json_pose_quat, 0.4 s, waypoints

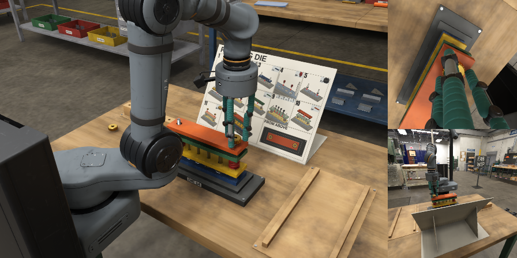R 404 -189 168, 1 0 -100, -35 -94 0, 40. Base. Camera -294 -560 686, 69 50 -53, 57 -82 -3
{"arm": {"position": [0.404, -0.189, 0.168], "rotation": [0.001, 0.984, -0.176, 0.005], "gripper": 0.040}, "base": [0.000, 0.000, 0.000]}

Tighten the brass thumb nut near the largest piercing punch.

{"arm": {"rotation": [0.000, 0.960, 0.279, 0.005]}}
